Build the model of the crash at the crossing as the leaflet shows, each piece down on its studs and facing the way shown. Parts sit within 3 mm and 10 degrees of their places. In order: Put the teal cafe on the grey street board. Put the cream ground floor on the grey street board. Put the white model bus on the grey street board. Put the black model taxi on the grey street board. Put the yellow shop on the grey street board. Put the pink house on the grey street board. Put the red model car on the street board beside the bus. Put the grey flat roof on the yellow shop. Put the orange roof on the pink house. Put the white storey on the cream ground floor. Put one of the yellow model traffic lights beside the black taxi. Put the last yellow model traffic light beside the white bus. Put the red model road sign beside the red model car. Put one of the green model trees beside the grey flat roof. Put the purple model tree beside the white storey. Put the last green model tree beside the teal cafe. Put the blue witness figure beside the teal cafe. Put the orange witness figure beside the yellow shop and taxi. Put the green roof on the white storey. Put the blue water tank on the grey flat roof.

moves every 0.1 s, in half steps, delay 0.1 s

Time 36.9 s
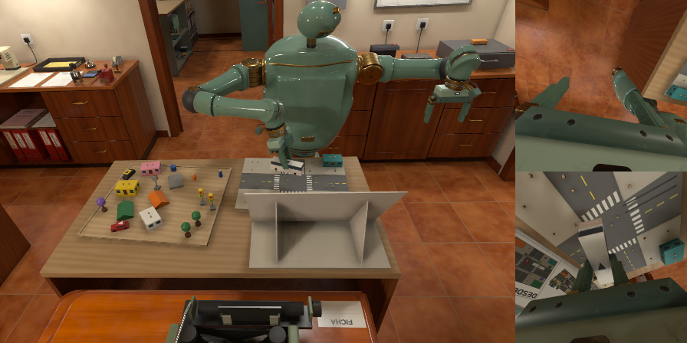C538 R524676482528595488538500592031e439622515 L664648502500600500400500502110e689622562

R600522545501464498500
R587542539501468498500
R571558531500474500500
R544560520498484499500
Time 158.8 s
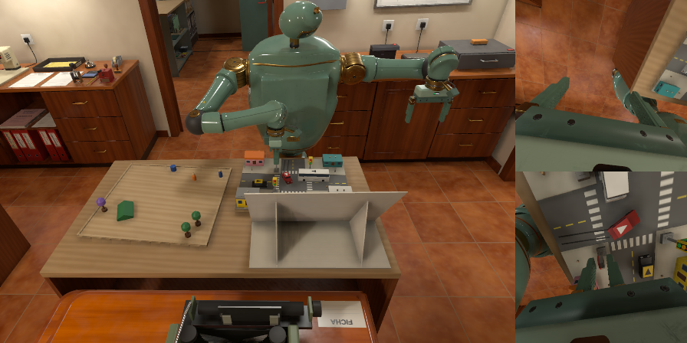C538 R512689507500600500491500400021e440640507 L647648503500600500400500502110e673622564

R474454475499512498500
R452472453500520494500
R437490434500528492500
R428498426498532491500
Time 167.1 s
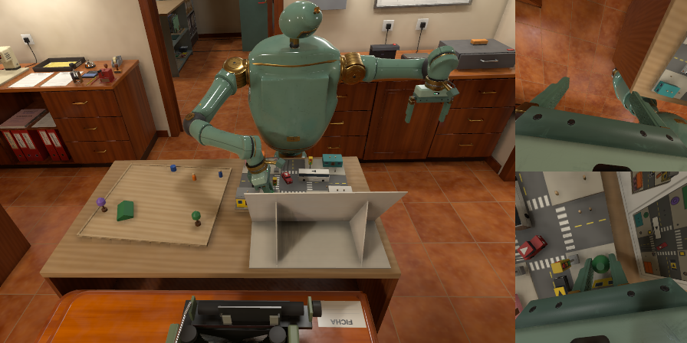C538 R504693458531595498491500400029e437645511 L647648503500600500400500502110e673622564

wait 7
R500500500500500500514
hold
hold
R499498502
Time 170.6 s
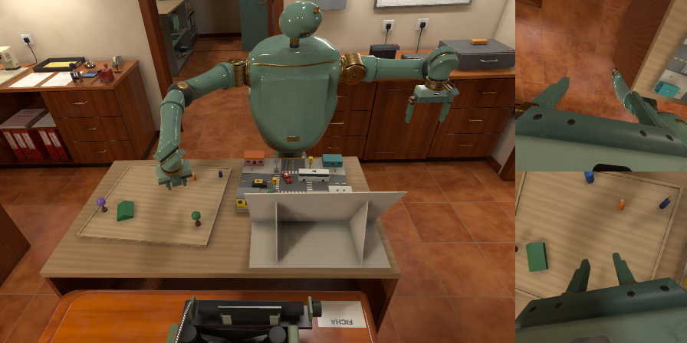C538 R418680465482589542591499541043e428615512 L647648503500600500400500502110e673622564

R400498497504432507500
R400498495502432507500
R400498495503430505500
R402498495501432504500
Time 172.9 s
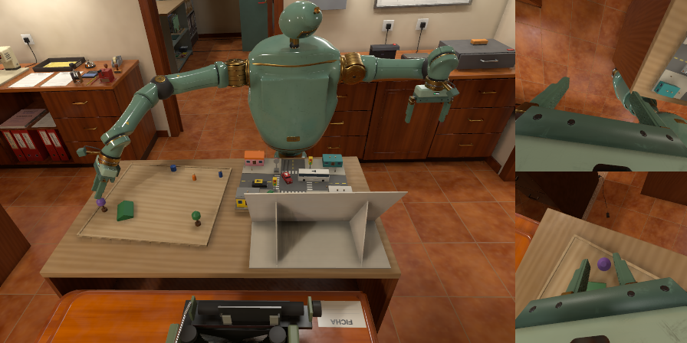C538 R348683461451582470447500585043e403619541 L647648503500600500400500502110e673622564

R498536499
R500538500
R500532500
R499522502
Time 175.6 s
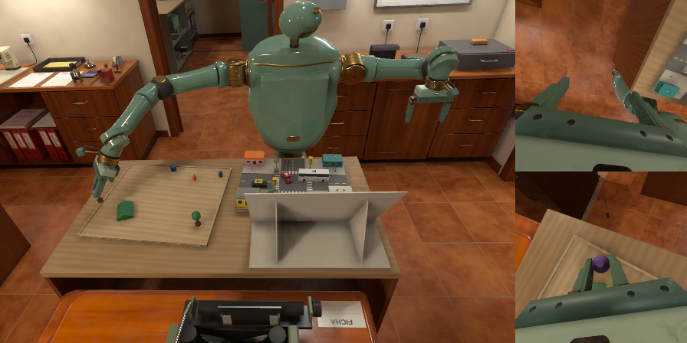C538 R347683461451582470447500585028e404619541 L647648503500600500400500502110e673622564

B500532499
B500536499
B500532499
B500521499
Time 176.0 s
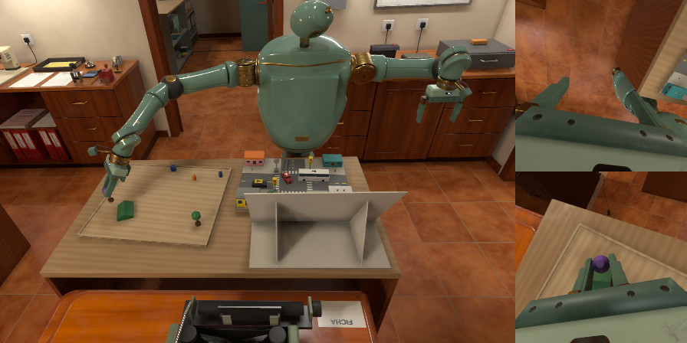C538 R359682461451582470447500585028e415619541 L660649503500600500400500502110e685621564

R493504502
hold
hold
hold
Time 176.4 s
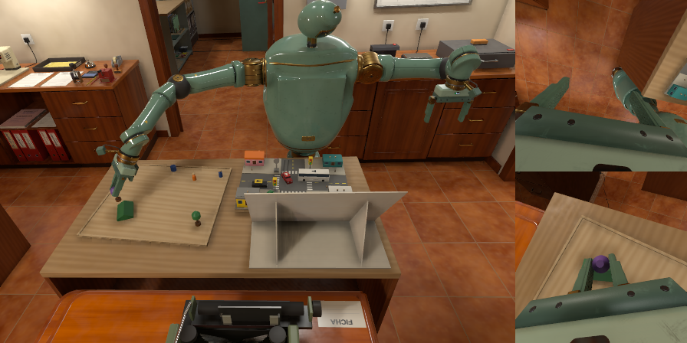C538 R363683462451582470447500585028e420619542 L664648502500600500400500502110e690622563

hold
hold
hold
hold
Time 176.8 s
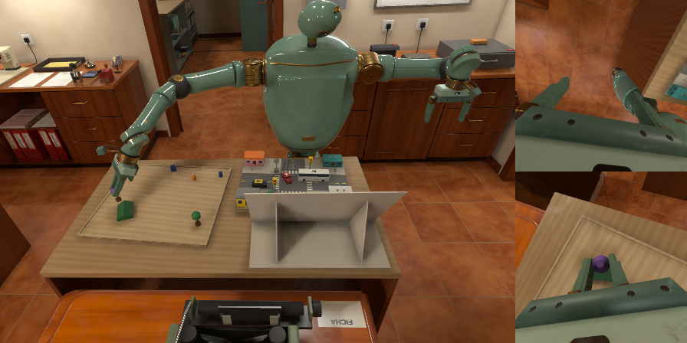C538 R364682462451582470447500585028e420619541 L664648502500600500400500502110e690622563

hold
R502484501
R508468502
R531448502500498500500
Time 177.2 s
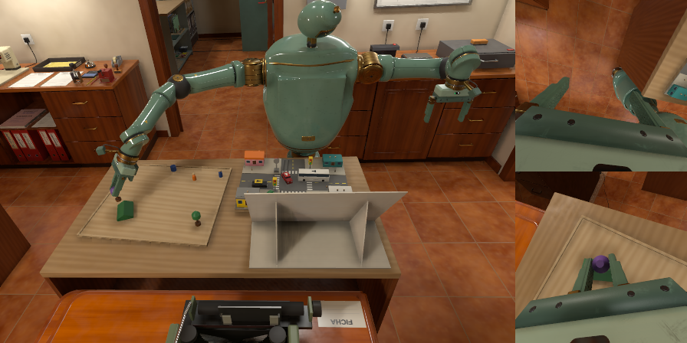C538 R364681462451582470447500585028e420619542 L664648502500600500400500502110e690622563

R555438502500494500500
R581446505500492500500
R598464505500490500500
R606480505500490500500
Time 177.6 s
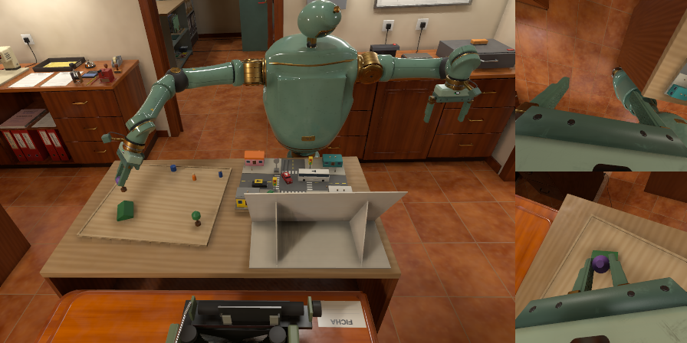C538 R375670462452582468444500583028e417615549 L664648502500600500400500502110e690621563

R611490504500490500500
R613496504500490500500
R614500505502490499500
R613502504502490499500
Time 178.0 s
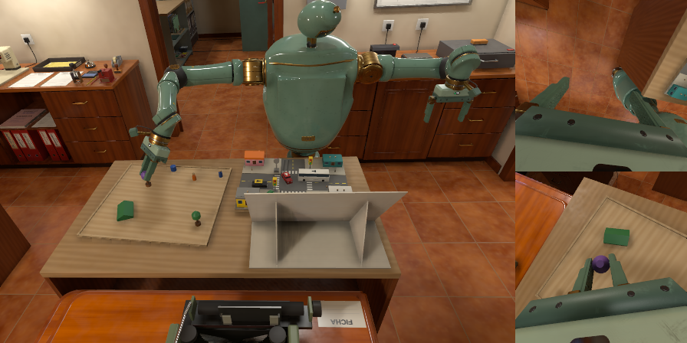C538 R398668462454581464438500579028e416614553 L664648502500600500400500502110e690621563

R613502502501488498500e506486479
R613502502501488498500e509484473
R614500505500490500500e517484467
R614502505500490500500e519482459
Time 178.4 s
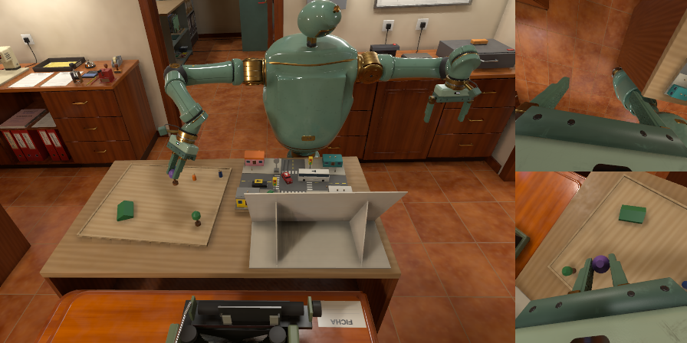C538 R422668462458582461432500573028e417611549 L664648502500600500400500502110e690621563

R613502504501488498500
R613502504502488499500
R613502504502490499500
R613502504500490500500
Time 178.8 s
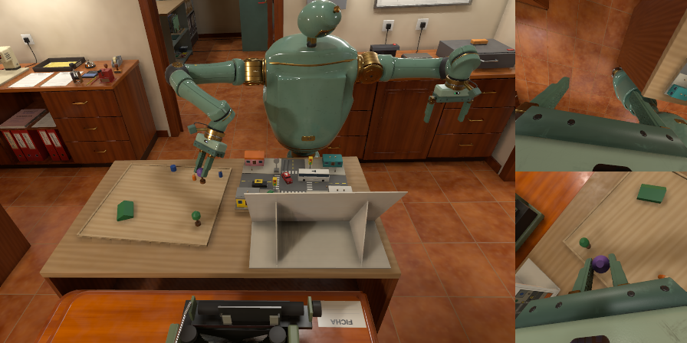C538 R446668463461582458427500568028e422608540 L664648502500600500400500502110e690621563

R613500504500488500500
R613500504501488498500
R613500504501490498500
R613500504501490498500
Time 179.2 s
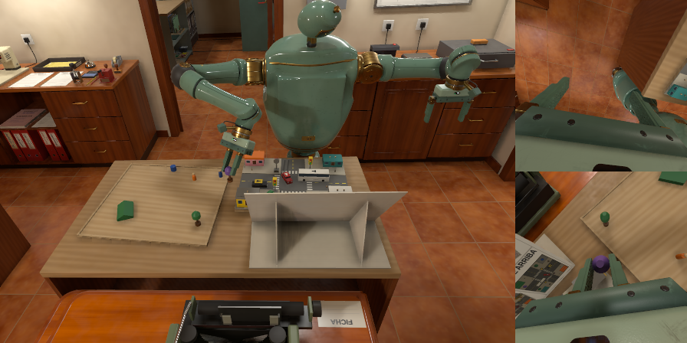C538 R470668463464582455422500562028e432604526 L664648502500600500400500502110e690621563

R613500504500488500500
R611500504500488500500
R611500504501488498500
R611500504501488498500
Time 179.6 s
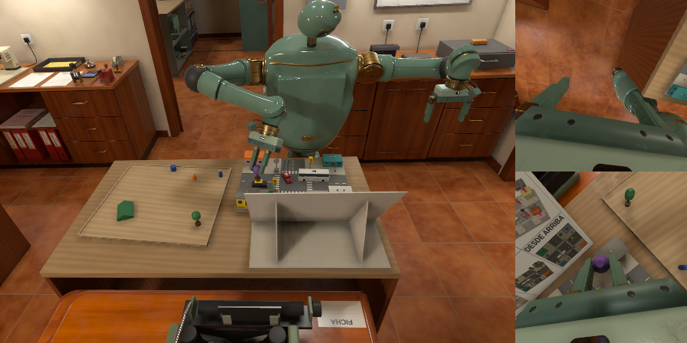C538 R494668464467582452417499556028e448601513 L664648502500600500400500502110e690621563

R611500504500490500500
R610498506500490500500
R612498506501488498500
R613500504501488498500
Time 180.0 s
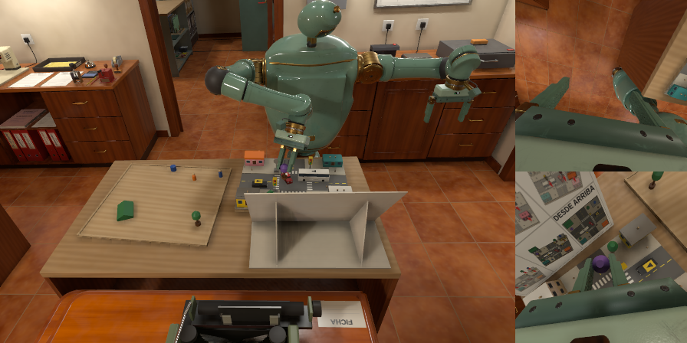C538 R518668464471582450413499549028e467600503 L664648502500600500400500502110e690621563

R611500504500488500500e592514480
R611498504498488499500e592514487
R611500504499490498500
R606510505501490498500
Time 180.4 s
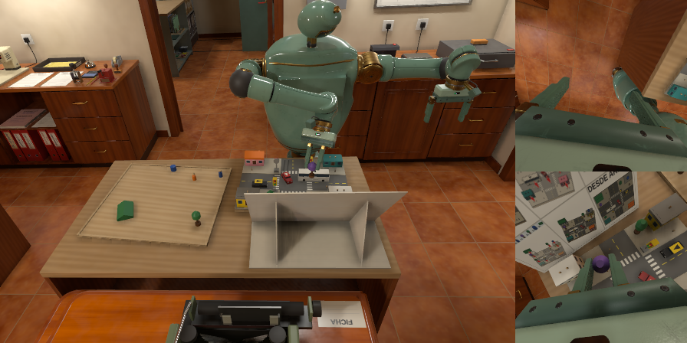C538 R542668464475582448409499542028e487602499 L664648502500600500400500502110e690622563

R598526505500490500500
R576552501498490499500
R551574501
R527570501499496498500e527558499
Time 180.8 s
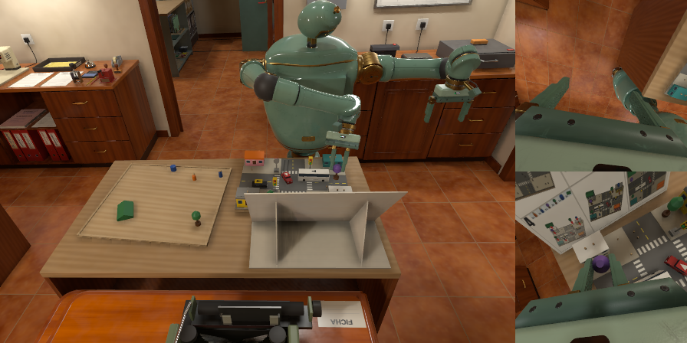C538 R563674465478582447407499536028e506607499 L664648502500600500400500502110e690622563

R510556501
R500532500
hold
R498502499
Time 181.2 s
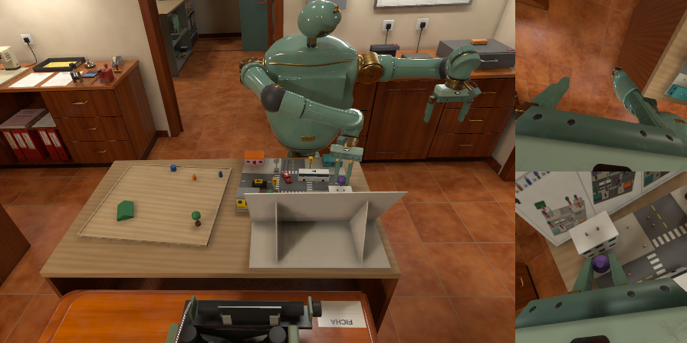C538 R567686465480582446406500535028e510616499 L664648502500600500400500502110e690622563

hold
hold
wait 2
R498506499
R496514499
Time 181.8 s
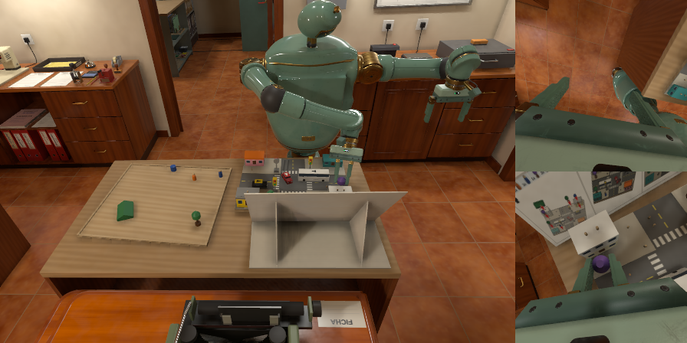C538 R567686465480582446406500535028e510617499 L664648502500600500400500502110e690622563

R496514499
R498508499
R500506500
R499508502
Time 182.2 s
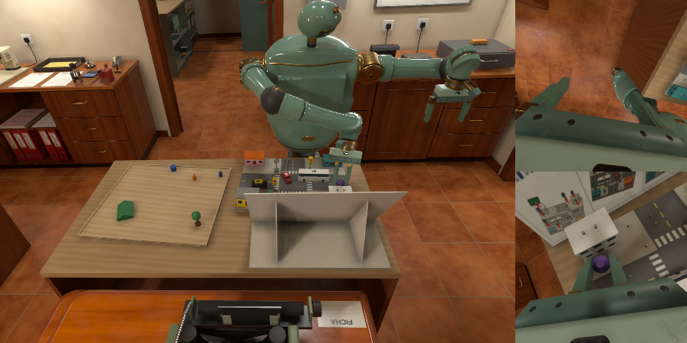C538 R566689465480582446406500535028e510618499 L664648502500600500400500502110e690622563

R499510502
R499512502
hold
R500502500
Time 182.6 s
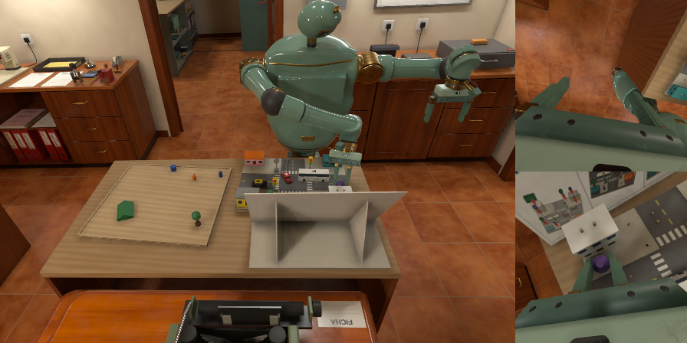C538 R566691465480582446406500535028e510620499 L664648502500600500400500502110e690622563

hold
hold
R500500500
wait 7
R500500500500500500515
R500500500500500500514
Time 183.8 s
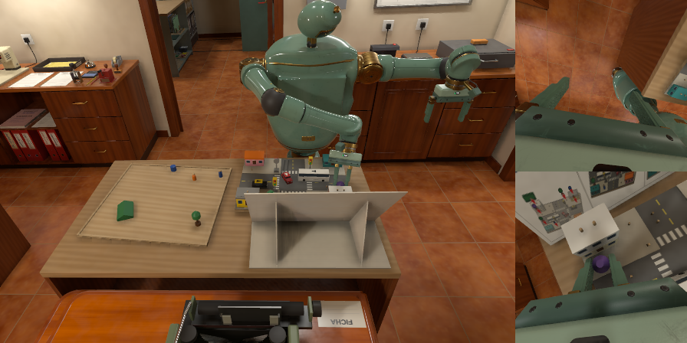C538 R566691465480582446406500535028e511620499 L664648502500600500400500502110e690622563

hold
R499498502
R499494502
R499484502
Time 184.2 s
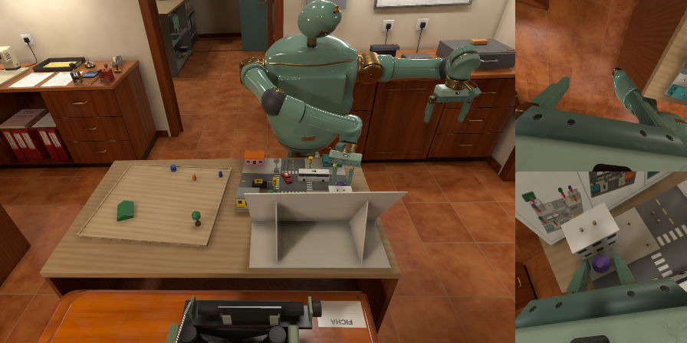C538 R566691465480582446406500535042e511620499 L664648502500600500400500502110e690622563

R498468499
R494448498502502499500
R482436497502506499500
R450444493507518498500
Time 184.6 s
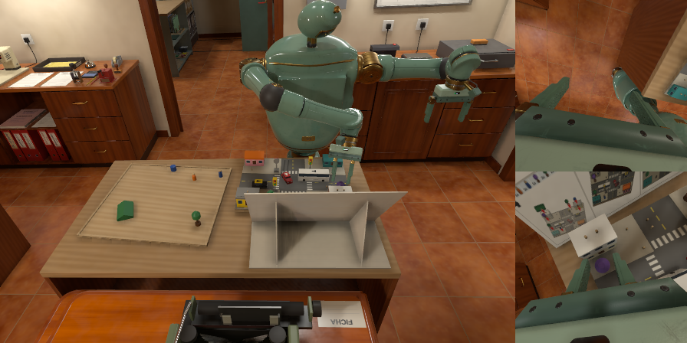C538 R566683464480582447407500536042e509615499 L664648502500600500400500502110e690622563

R421464488512530495500
R401484483515536491500e422496490
R392496480517540492500e415508492
R390502480517540490500
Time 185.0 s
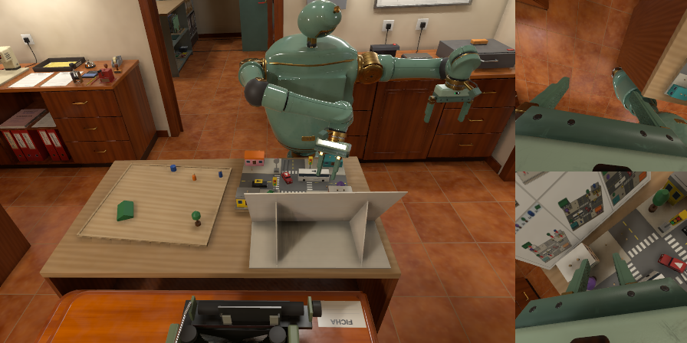C538 R548677462474588459416501555042e497609498 L664648502500600500400500502110e690622563

R391502482515542489500
R391502482513542489500
R393502481512542487500
R393500481512540485500
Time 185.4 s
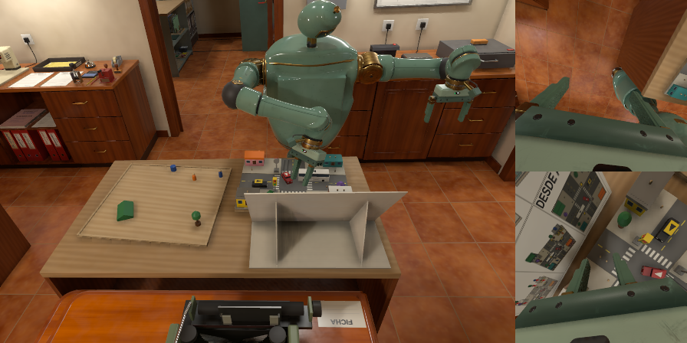C538 R525677458472593478437500578042e478611498 L664648502500600500400500502110e690622563

R393500481510540484500
R394500479508542484500e423518527
R396500479508542484500e431522528
R396500479506540483500
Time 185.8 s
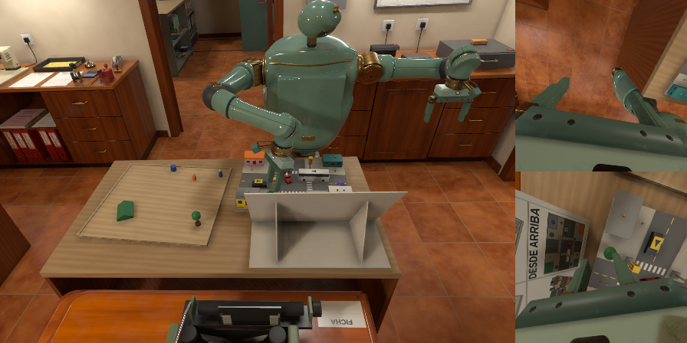C538 R502677454480598492464500593042e460614503 L664648502500600500400500502110e690622563

R396500477505540483500
R396500477503540482500
R396500477503540482500
R397500475501540482500
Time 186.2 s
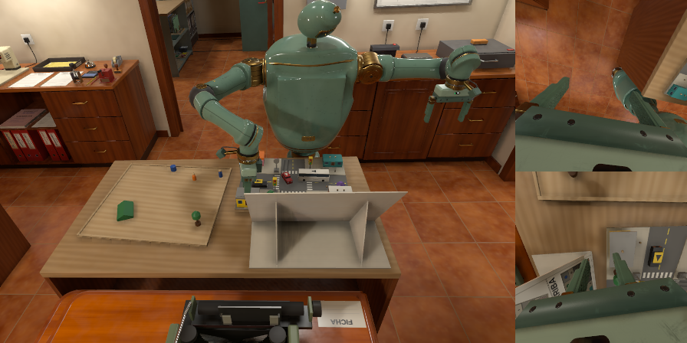C538 R480678449492600499493500600042e447618510 L664648502500600500400500502110e690622563

R397500475498540483500
R397500475498540483500
R397502473496540483500
R400510472494540482500
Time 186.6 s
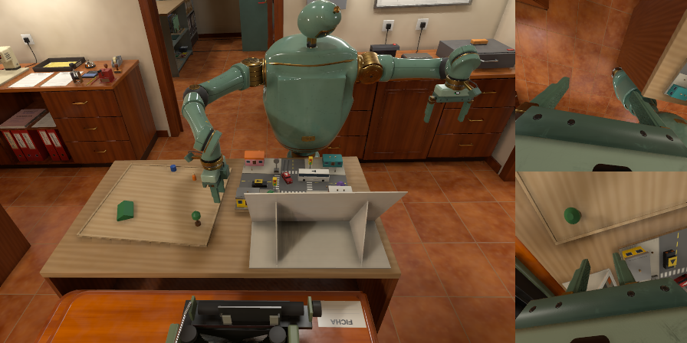C538 R457678444506600499523499597042e441620515 L664648502500600500400500502110e690622563

R409518476493536486500
R434526483494526490500
R460526488495516495500
R483518494499508498500
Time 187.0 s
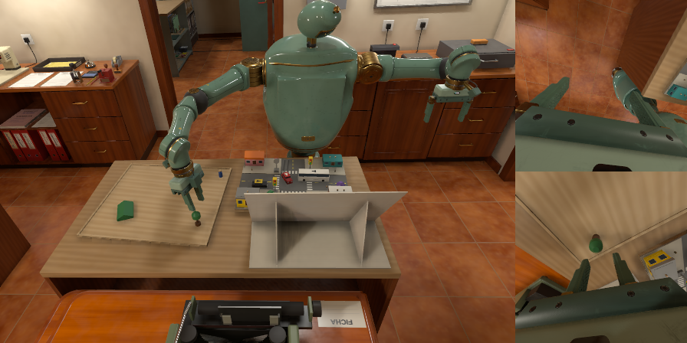C538 R440682440515599493545499589042e440624516 L664648502500600500400500502110e690622563

R496506499
R500502500
R500500500
hold
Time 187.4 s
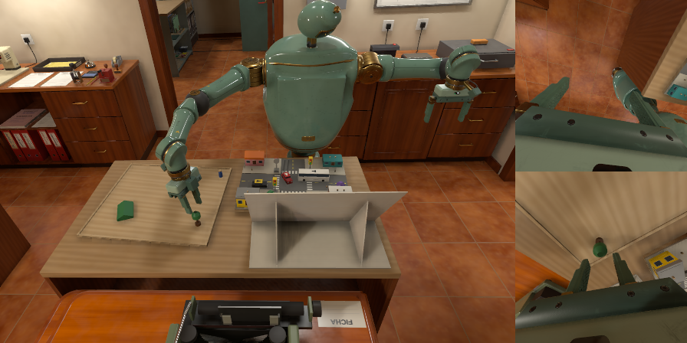C538 R439684439516598492547499588042e441625515 L664648502500600500400500502110e690622563

hold
hold
R502510501
R502524499498502499500
R502538499
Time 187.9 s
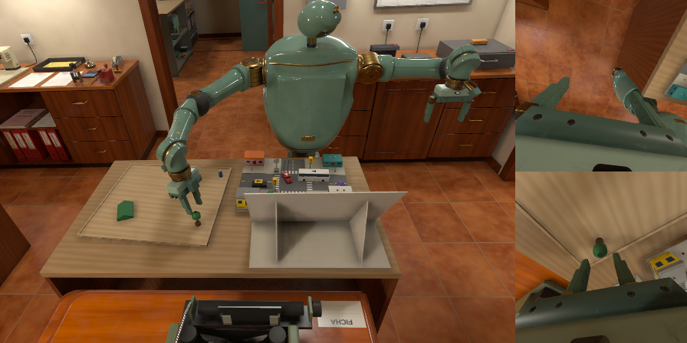C538 R439686439516598492547500588042e441626515 L664648502500600500400500502110e690622563

R500544500
R499536502
R499522502
R500510500
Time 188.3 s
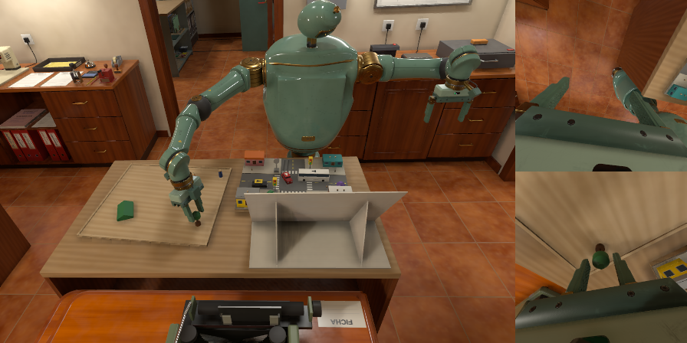C538 R439694439516598492547500588042e442630514 L664648502500600500400500502110e690622563

hold
hold
R499498502500500500477
hold
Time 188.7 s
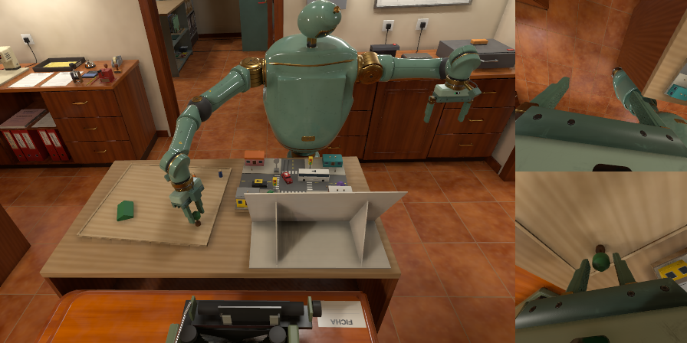C538 R439695439516598491547500588042e443631514 L664648502500600500400500502110e690622563

hold
hold
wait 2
R500484500
R502466501
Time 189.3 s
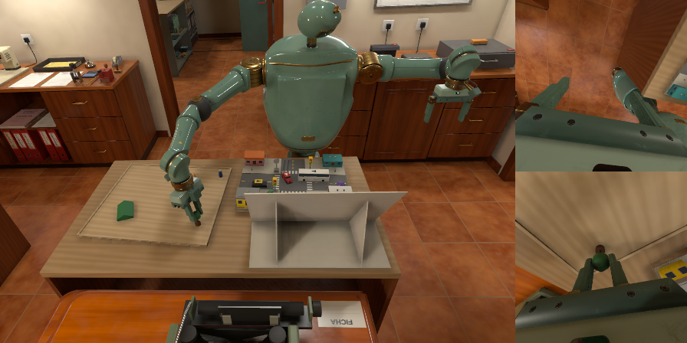C538 R439694439516598492547500588029e442631514 L664648502500600500400500502110e690622563

R503438503
R510416509502496501500
R532410519502490501500
R556420529500486500500
